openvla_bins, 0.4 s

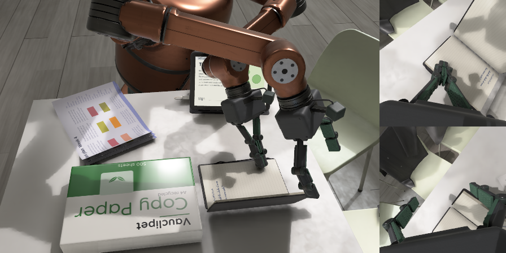R 291 99 751, 45 81 38, -54 59 -60, 138. L 186 88 918, 33 92 22, -81 39 -43, 0. Camera 727, 1 -72 -69

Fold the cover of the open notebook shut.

124 100 145 128 128 128 255 105 99 125 128 128 128 1
